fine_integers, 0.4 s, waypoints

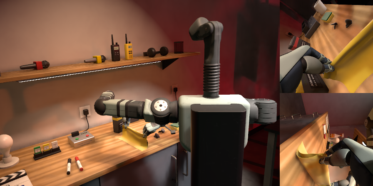R 305 339 934, 24 57 -78, -71 65 27, 0, tips 11 35 106, 13 46 106, 6 38 53, -8 36 47. L 434 482 937, 0 0 -100, -75 66 0, 0, tips 11 -33 106, 17 -43 106, 3 -42 106, -11 -38 103. Camera -874 138 1514, 95 18 -25, 17 -98 -6
30455,33886,93421,-9387,24301,6562,0,1120,3491,10562,1345,4607,10624,561,3791,5300,-839,3590,4716,43359,48159,93741,12868,-28654,0,0,1141,-3259,10599,1717,-4298,10572,336,-4184,10572,-1053,-3812,10255

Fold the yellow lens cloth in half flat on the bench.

33224,31241,89201,-9602,24488,6068,0,1330,4903,10099,1548,3240,10133,562,3792,5290,-836,3537,4767,46230,45228,89310,12744,-28705,8,40,1397,-4786,10126,1655,-3440,10261,331,-3784,10336,-1053,-3806,10256
